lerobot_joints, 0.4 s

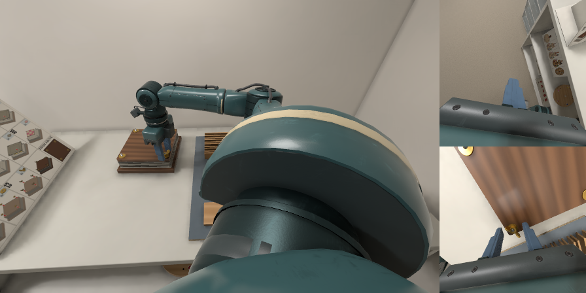R joints 50 68 -51 91 77 -91 5, 450 -440 81, 0 1 -100, 21 -98 -1, 41. L joints 95 67 -88 128 -103 83 62, 428 251 203, 37 -1 -93, -1 -100 0, 0. Torso joints 364. Base. Head -64 40. Camera 66 -77 521, 33 -69 -64, -90 -43 0
{"right_j1.pos": 50.4, "right_j2.pos": 68.4, "right_j3.pos": -51.2, "right_j4.pos": 90.6, "right_j5.pos": 76.7, "right_j6.pos": -91.2, "right_j7.pos": 4.9, "right_grip.pos": 37, "left_j1.pos": 95.1, "left_j2.pos": 66.7, "left_j3.pos": -87.9, "left_j4.pos": 128.0, "left_j5.pos": -103.4, "left_j6.pos": 83.3, "left_j7.pos": 61.7, "left_grip.pos": 0, "t1.pos": 363.9, "forward.pos": 0.0, "left.pos": 0.0, "turn_left.pos": 0.0, "pan.pos": -64.3, "tilt.pos": 40.0}

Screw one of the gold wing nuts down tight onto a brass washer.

{"right_j1.pos": 50.7, "right_j2.pos": 68.4, "right_j3.pos": -51.6, "right_j4.pos": 90.4, "right_j5.pos": 76.8, "right_j6.pos": -91.2, "right_j7.pos": -14.0, "right_grip.pos": 37, "left_j1.pos": 95.1, "left_j2.pos": 66.7, "left_j3.pos": -87.9, "left_j4.pos": 128.0, "left_j5.pos": -103.4, "left_j6.pos": 83.3, "left_j7.pos": 61.7, "left_grip.pos": 0, "t1.pos": 363.9, "forward.pos": -0.1, "left.pos": 0.0, "turn_left.pos": 0.0, "pan.pos": -64.2, "tilt.pos": 40.0}
